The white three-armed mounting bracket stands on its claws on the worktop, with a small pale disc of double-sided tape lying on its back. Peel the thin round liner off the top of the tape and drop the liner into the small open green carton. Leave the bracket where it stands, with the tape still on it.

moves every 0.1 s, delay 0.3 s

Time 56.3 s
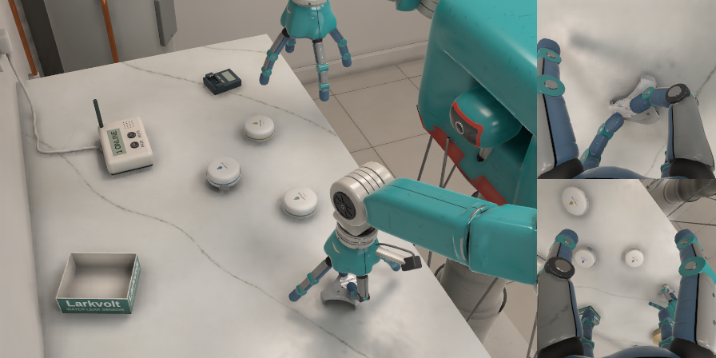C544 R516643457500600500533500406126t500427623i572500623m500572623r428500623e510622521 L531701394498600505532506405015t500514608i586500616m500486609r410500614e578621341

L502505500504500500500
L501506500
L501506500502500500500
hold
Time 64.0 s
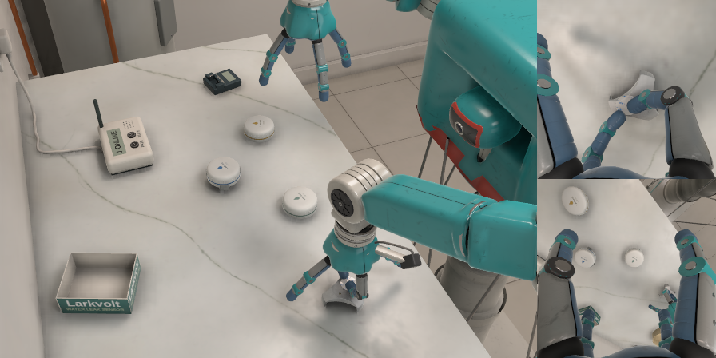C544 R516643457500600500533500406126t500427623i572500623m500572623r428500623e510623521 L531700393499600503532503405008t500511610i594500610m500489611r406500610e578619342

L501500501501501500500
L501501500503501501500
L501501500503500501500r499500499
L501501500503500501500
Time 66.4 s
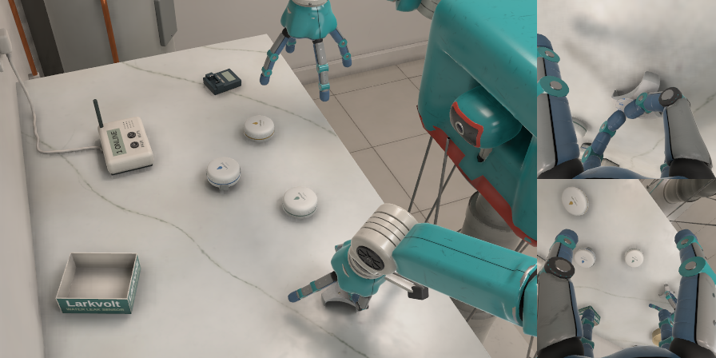C544 R516643457500600500533500406126t500427623i572500623m500572623r428500623e510623521 L530700393487592536529538412004t500507606i592500612m500489611r409500613e590628329

L501500500488500495500
L501498500488500495500
L500497501488500495500m500499500r496500496
L500497501488500495500
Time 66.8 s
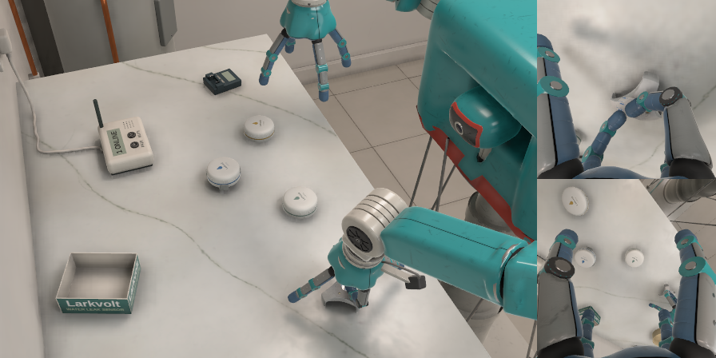C544 R516643457500600500533500406126t500427623i572500623m500572623r428500623e510623521 L531700393492597524531525408005t500508607i592500612m500490611r409500613e586625333

L500496500488500496500i503500497r496500497
L501496499492500498500t500503501m500498500
L501497498t500506501m500495500
L502499496t500508501m500493500r497500497
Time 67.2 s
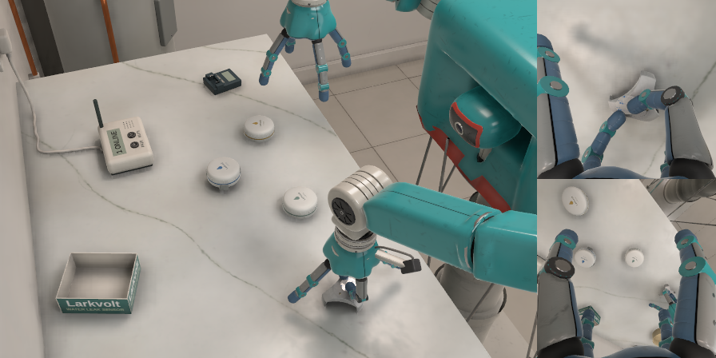C544 R516643457500600500533500406126t500427623i572500623m500572623r428500623e511623521 L531700393500600506532506405009t500511610i592500612m500489611r409500613e579621340

L502500496t500507501m500493500r497500497
L502498497t500505501m500494500
L502498497t500502500
Lm500497499
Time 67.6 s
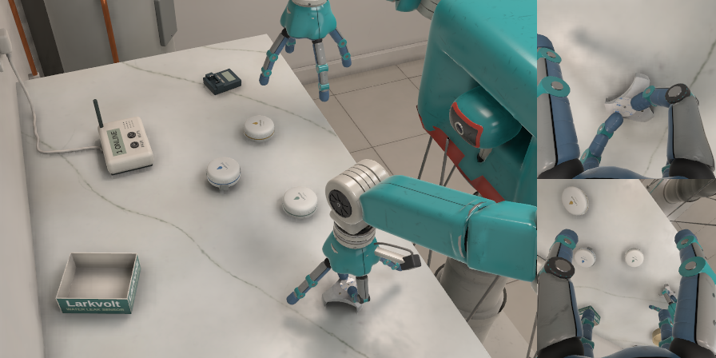C544 R516643457500600500533500406126t500427623i572500623m500572623r428500623e511623521 L531700391501600501532501405020t500517611i592500613m500484611r406500611e578620342

Lt500499500
hold
hold
Lm500501500
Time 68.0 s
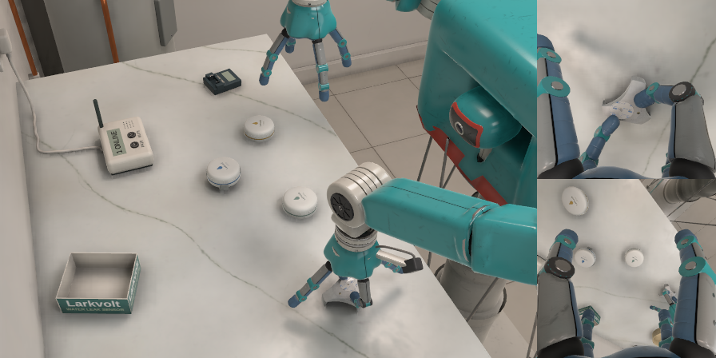C544 R516643457500600500533500406126t500427623i572500623m500572623r428500623e511623521 L531700390501600501532501405028t500520611i591500613m500479611r406500611e579620341

hold
Lt500496500i505500496m500503501
L500498500501500500500t500495500m500509501
L500499500502500501500m500504501
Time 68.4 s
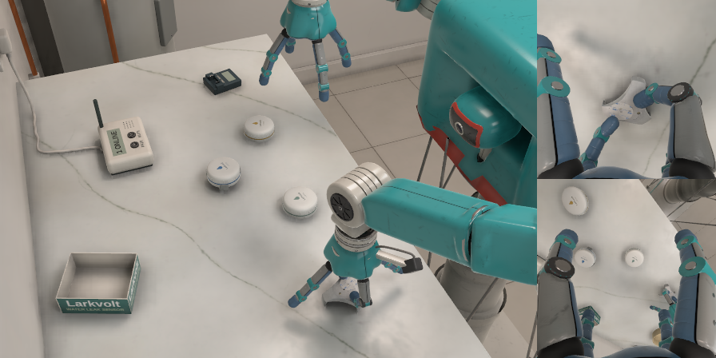C544 R516643457500600500533500406126t500427623i572500623m500572623r428500623e510623521 L531700390501600501532501405027t500519611i591500613m500479610r406500611e579620341

L500499500502500501500t500496500m500505500
L500499500502500501500t500499499m500503498
Lt500497497i499500501m500507496r499500499
Li497500502r501500500
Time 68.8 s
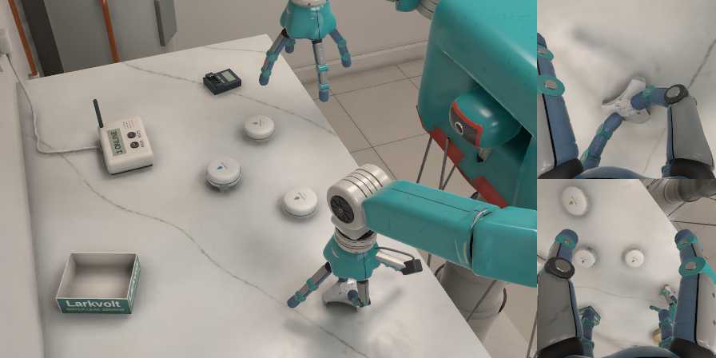C544 R516643457500600500533500406126t500427623i572500623m500572623r428500623e510623521 L531700390500600503532503405019t500516612i595500609m500483612r406500611e579620341

Lt500496497i496500503m500508496r501500501
Li497500503r501500501
Li495500504m500507496
hold
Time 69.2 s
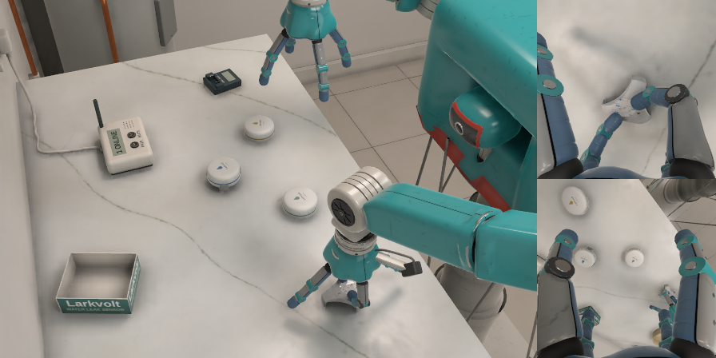C544 R516643457500600500533500406126t500427623i572500623m500572623r428500623e510623521 L531700390499600504532504405019t500516611i594500611m500483612r408500613e580621340

hold
hold
hold
hold
hold
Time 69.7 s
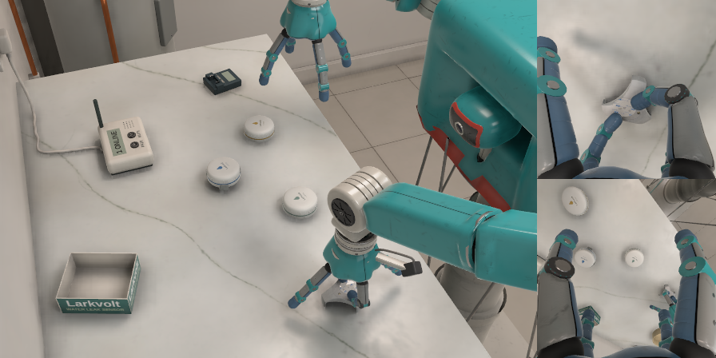C544 R516643457500600500533500406126t500427623i572500623m500572623r428500623e510623521 L531700390499600504532504405019t500516611i588500615m500484612r409500613e580621340

hold
hold
Li500500499
Li501500499r499500499
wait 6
L501499500498500500500
L501500500497500500500
L501500500496500499500
L501501500496500498500
L500501500496500499500
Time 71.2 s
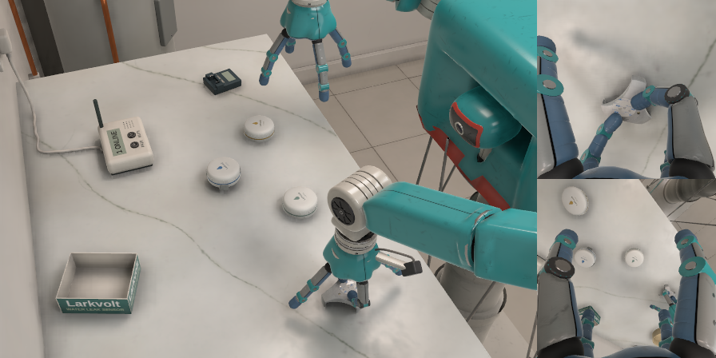C544 R516643457500600500533500406126t500427623i572500623m500572623r428500623e510623521 L531700390499600503532503405019t500516611i589500614m500484612r410500614e579621340

L501502500495500499500
L501502500495500499500
L501503500496500498500
L501503500496500498500
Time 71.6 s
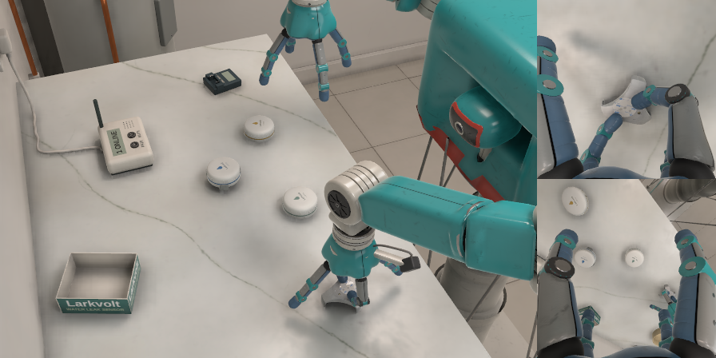C544 R516643457500600500533500406126t500427623i572500623m500572623r428500623e510623521 L530700390501600498532497405019t500517612i589500614m500484611r410500614e577620342

L501504500495500498500
L501504499495500498500
L501505499496500499500
hold
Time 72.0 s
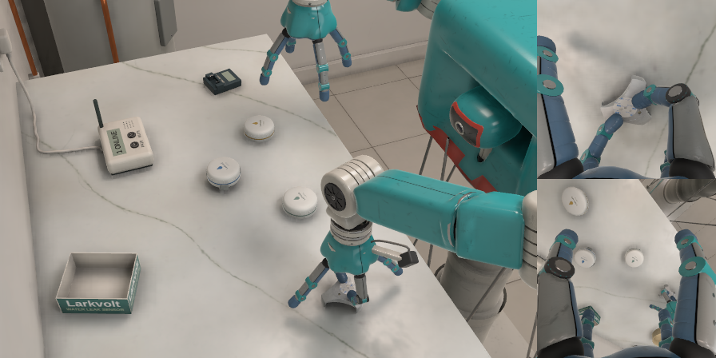C544 R516643457500600500533500406126t500427623i572500623m500572623r428500623e510623521 L530701390502600492532491406019t500517612i589500614m500485609r410500614e575619345

L502504499499500499500
hold
hold
L502503498503500501500
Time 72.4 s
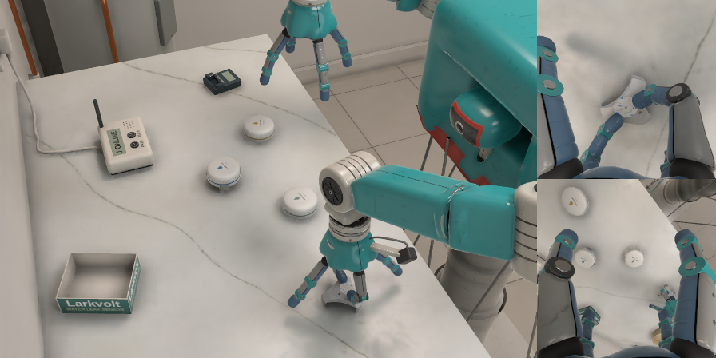C544 R516643457500600500533500406126t500427623i572500623m500572623r428500623e510623521 L530701390503599488532487406019t500518612i589500614m500485609r410500614e574619347

L502502498507500502500
L502501498509500502500i499500501r499500499e510502487
L502501498509500502500i497500502
L502500499509500503500t500496498i496500503m500504499r501500500
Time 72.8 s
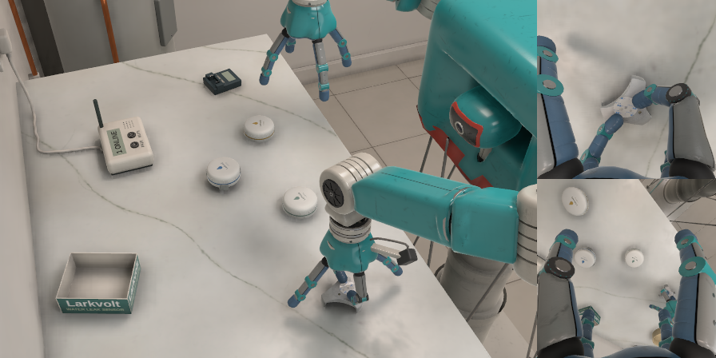C544 R516643458500600500533500406126t500427623i572500623m500572623r428500623e510623521 L530701390502600491532491406019t500518612i589500614m500485609r410500614e574619347

L502499499509500503500i497500502m500504499r498500499
Lt500498499i501500499m500503499
Lt500501500i507500495m500500499r494500495
Lt500502500i510500492m500499499r495500496
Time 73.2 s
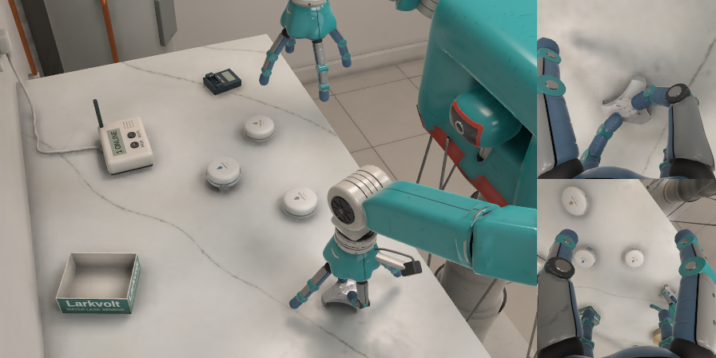C544 R516643457500600500533500406126t500427623i572500623m500572623r428500623e510622521 L531700390498600504532505405019t500516611i587500616m500484611r412500615e579620341

Lm500498500
Lt500502501m500498500
Lr497500497
Lt500502501r497500497
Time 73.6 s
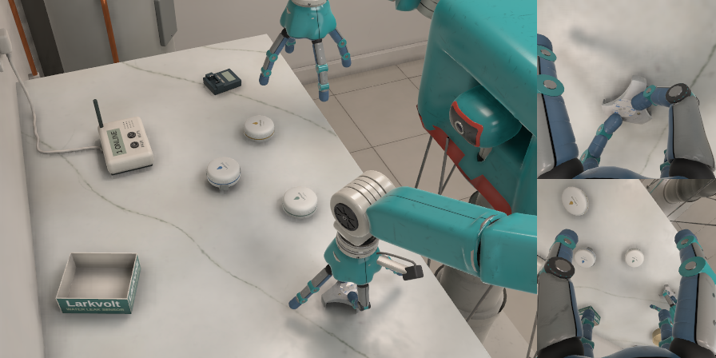C544 R516643457500600500533500406126t500427623i572500623m500572623r428500623e510622521 L531701390498600507532507405020t500516610i593500611m500483611r410500614e581621339

Lm500499500
Lt500502502r496500497
Lt500502502
Lr494500495
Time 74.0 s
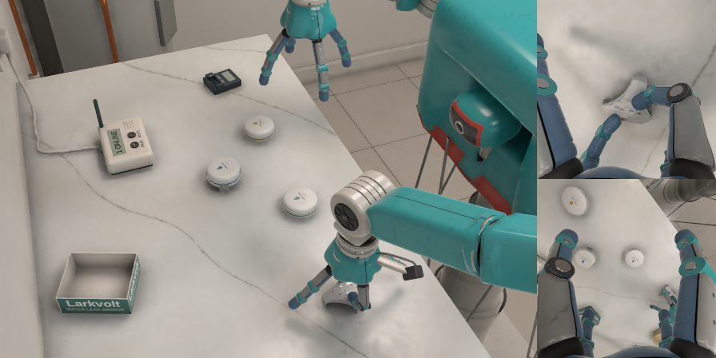C544 R516643457500600500533500406126t500427623i572500623m500572623r428500623e510622521 L531701390498600507532507405022t500517610i596500608m500482611r409500613e581621339

Lt500496501m500505500
hold
Lr499500499
Lt500502500m500506499
Lt500500499m500502499
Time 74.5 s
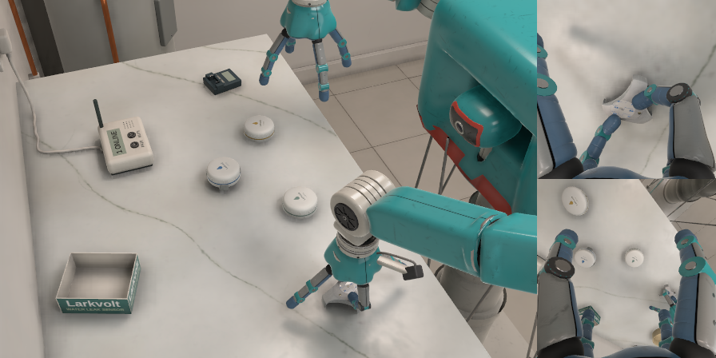C544 R516643457500600500533500406126t500427623i572500623m500572623r428500623e510622521 L531700390498600507532507405022t500517611i596500608m500482611r405500610e581621339

Lt500496498i498500502m500507496r501500501
Lt500495498i497500503r503500502
Lr504500503
Li495500504
Lr504500503
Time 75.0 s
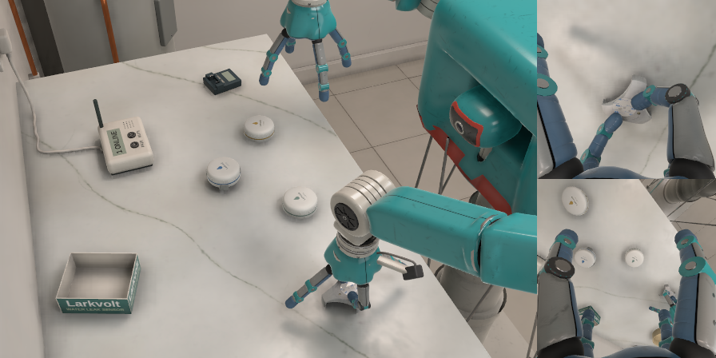C544 R516643457500600500533500406126t500427623i572500623m500572623r428500623e510622521 L531700390498600507532507405019t500516611i596500609m500484612r404500609e581621339

hold
Li497500502
hold
L500499501r502500502
L500497501i498500501r502500502
L500496501498500499500i498500502r503500502
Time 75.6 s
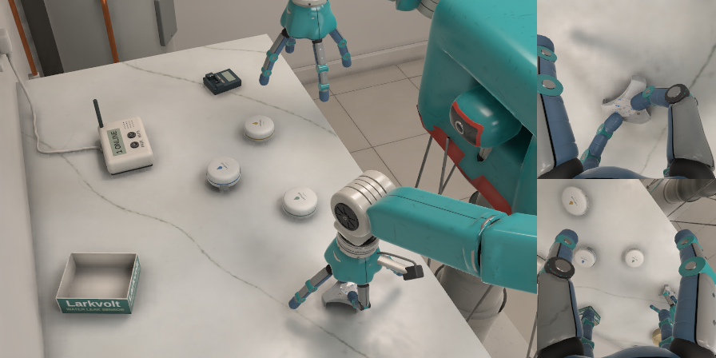C544 R516643457500600500533500406126t500427623i572500623m500572623r428500623e510622521 L531700390498600507532507405018t500516611i589500614m500484612r410500614e581621339

L500496501493500498500i497500502r502500501
L501496501489500496500i497500502
L500496501488500496500r503500502
L500496501488500496500i497500502r504500502
L500496502488500496500i497500502r505500503
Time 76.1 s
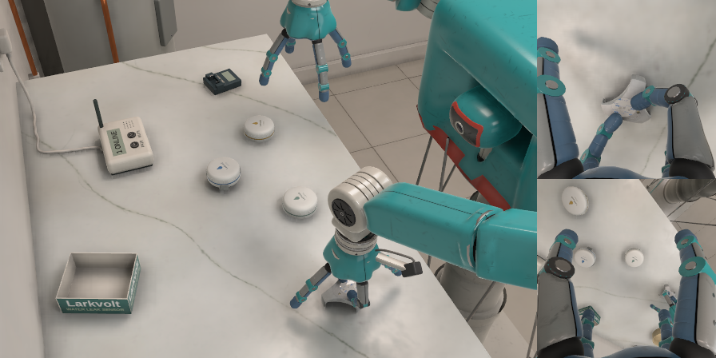C544 R516643457500600500533500406126t500427623i572500623m500572623r428500623e510622521 L531700390500600503532503405018t500515611i588500615m500484612r413500616e579620341

L501496502488500496500i497500502
L501496502488500496500i497500502r502500501
L500497501488500496500r502500501
L500498501488500496500i498500501
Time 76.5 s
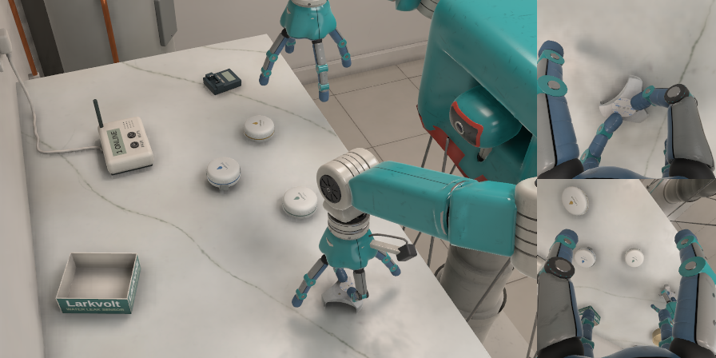C544 R516643457500600500533500406126t500427623i572500623m500572623r428500623e510622521 L530699390506599485532484407018t500515611i584500618m500484612r417500618e573617349

L500497501488500496500
L501497501488500496500r501500501
L501498501491501497500i499500500
L501500501
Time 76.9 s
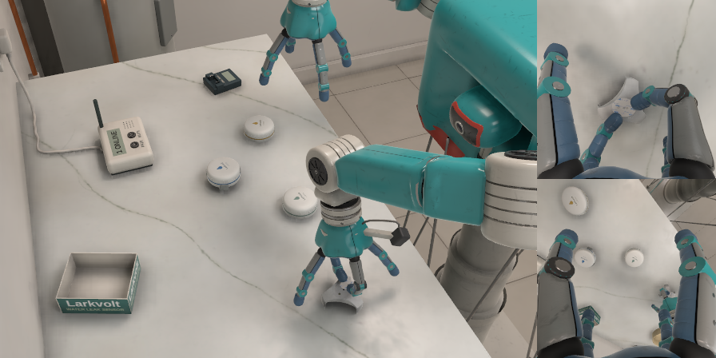C544 R516643457500600500533500406126t500427623i572500623m500572623r428500623e511622521 L530698390511594467530466411018t500515611i581500619m500484612r419500619e568616358

L501502500499500500500
L501503500
L501503500
L501504500
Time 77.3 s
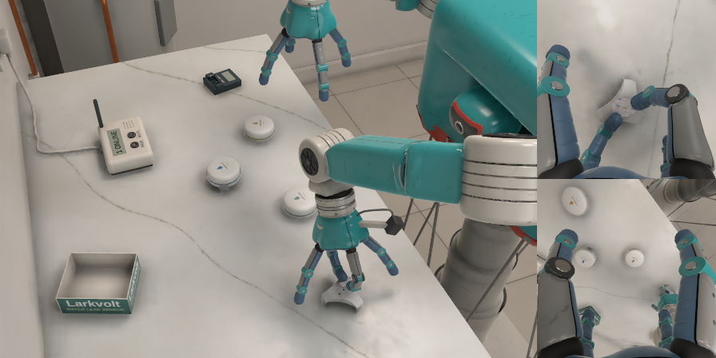C544 R516643457500600500533500406126t500427623i572500623m500572623r428500623e511622521 L530698390515589456528454416018t500515611i579500620m500484612r420500620e564616365

L501504499
L501505499
L501506499
L501507499
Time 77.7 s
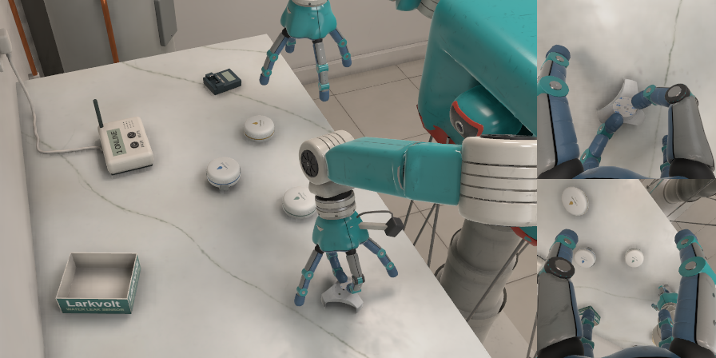C544 R516643457500600500533500406126t500427623i572500623m500572623r428500623e510622521 L530699390515589456528453416018t500517612i579500620m500485610r420500620e564617365

hold
L502506498
hold
hold
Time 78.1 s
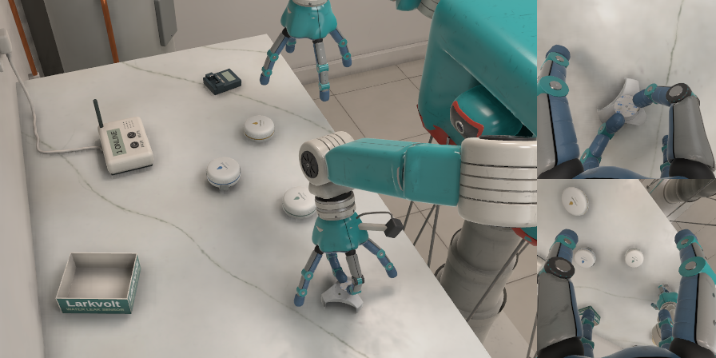C544 R516643457500600500533500406126t500427623i572500623m500572623r428500623e510622521 L530700390514589456528454416018t500519613i579500620m500488608r420500620e564617365

hold
hold
hold
L501503499
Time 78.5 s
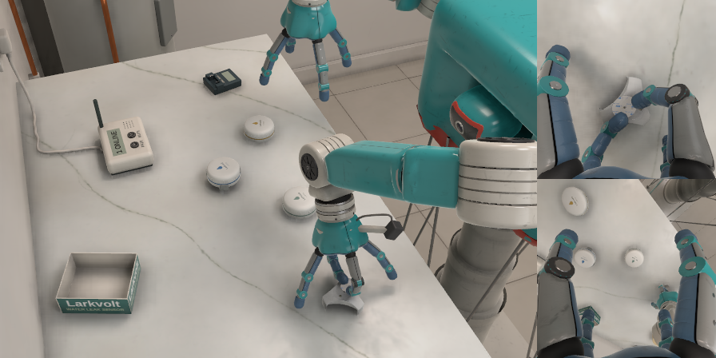C544 R516643457500600500533500406126t500427623i572500623m500572623r428500623e510622521 L530701390514589456528454416011t500517612i579500620m500493605r420500620e564618365

L501504499
L501505499
L501506499
L502506498
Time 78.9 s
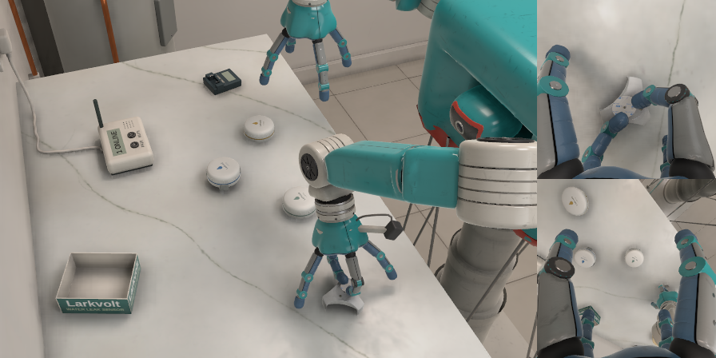C544 R516643457500600500533500406126t500427623i572500623m500572623r428500623e510622521 L530701390514589456528454416010t500517613i579500620m500493604r420500620e564618365

L502507498
hold
hold
hold
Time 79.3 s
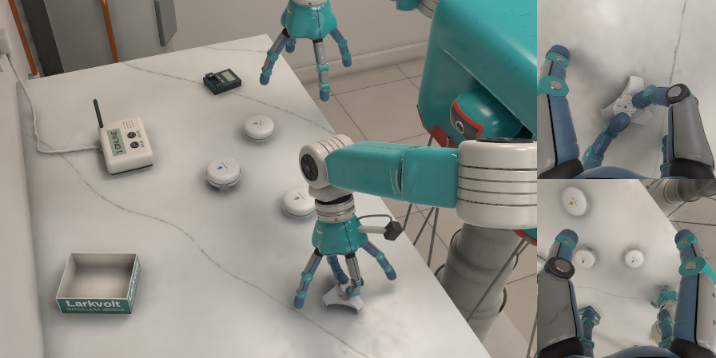C544 R516643458500600500533500406126t500427623i572500623m500572623r428500623e510622521 L530701390514589456528454416009t500517613i579500620m500495603r420500620e564618365

L502503498i501500499m500494507r499500499
L502500498t500496497i508500496m500491508r493500495
L502497498t500499498i511500493m500488509r487500491
L501495499t500501498i514500490m500488508
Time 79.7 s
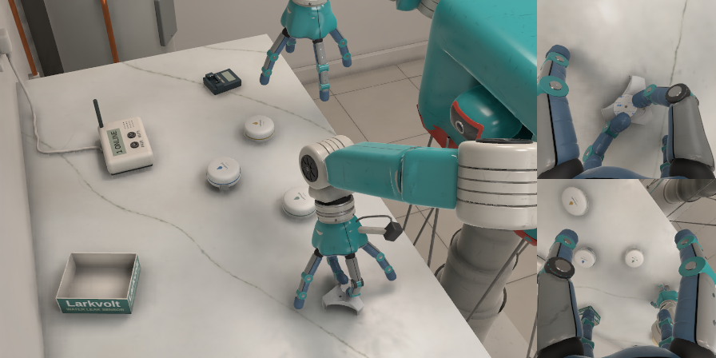C544 R516643457500600500533500406126t500427623i572500623m500572623r428500623e510622521 L530702390514589456529454416009t500518613i579500620m500495602r420500620e563618365

L501492500i511500492m500487508r491500494
L501490500501500500500i507500495m500488507r494500496
L501492500507499502500i504500497m500494503r496500497
L501496501513498505500m500499500
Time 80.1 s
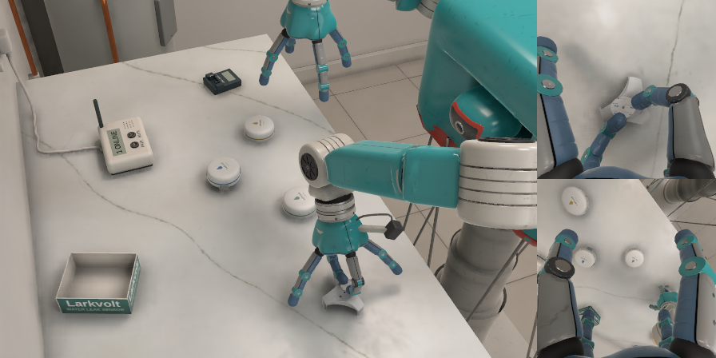C544 R516643457500600500533500406126t500427623i572500623m500572623r428500623e510622521 L530700390515589456528454416015t500517611i591500613m500488608r409500612e564618365

L501498501515497506500m500502499
L501499501516497506500
L501500502516498506500
L501500501516498506500
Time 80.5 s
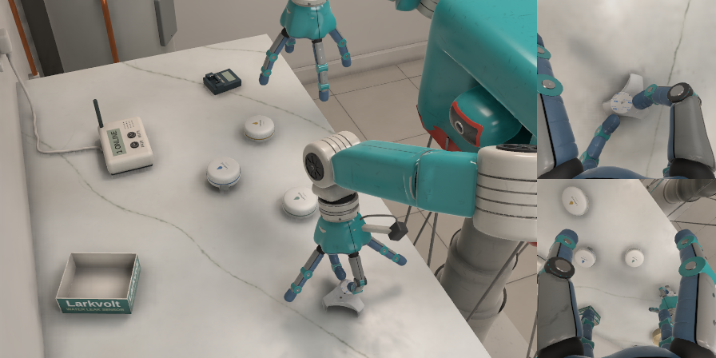C544 R516643457500600500533500406126t500427623i572500623m500572623r428500623e510622521 L530698390511594468532466412025t500518611i597500608m500480612r404500609e567616360

L501499501516497507500
L501499501515497506500
L501499501509499504500
L501499501503500501500
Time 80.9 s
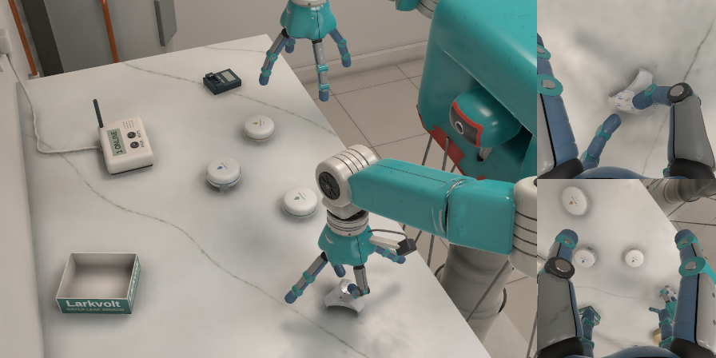C544 R516643457500600500533500406126t500427623i572500623m500572623r428500623e510622521 L530698391504600491537491407023t500518611i597500608m500482612r404500609e573617348

L501498501501500500500
hold
Lt500496501m500504500
L501499500t500496498i499500501m500508496r501500500
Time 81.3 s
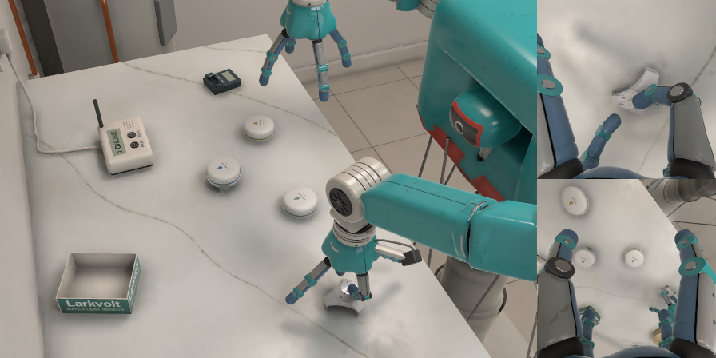C544 R516643457500600500533500406126t500427623i572500623m500572623r428500623e510622521 L530699392500600503538503408023t500518611i597500608m500482612r404500609e578619342

L501500501500501501500t500498500i499500500m500504499r500500499
L501500501501502501500t500495497i499500501m500509495r501500500
L502500501t500490493i497500503m500515489r503500503
L501500501t500499500i501500499m500502500r499500500
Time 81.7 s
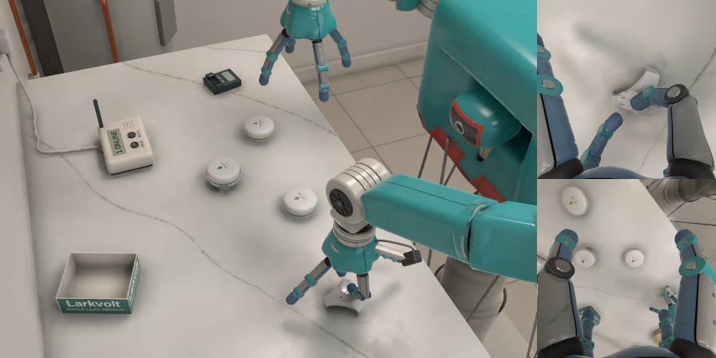C544 R516643457500600500533500406126t500427623i572500623m500572623r428500623e510622521 L530699392499600503538503408015t500515610i596500609m500486610r405500610e578619341

L501501501t500504503i502500498m500494504
L501502501t500506505m500490507r498500498
Lr499500499
L501500500
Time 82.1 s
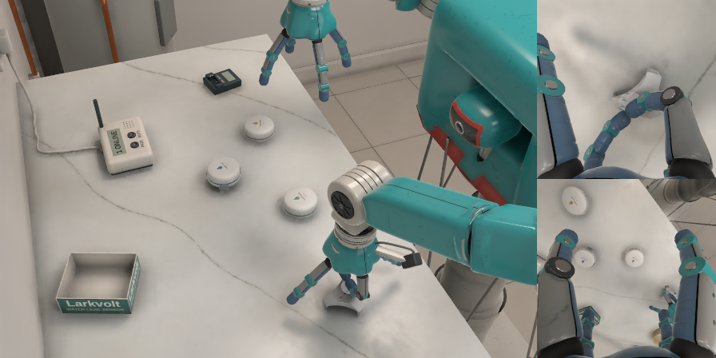C544 R516643457500600500533500406126t500427623i572500623m500572623r428500623e510622521 L530700392499600504537504407001t500509607i594500611m500495605r405500610e578620341

L501501500r498500498
hold
Lt500502502
hold
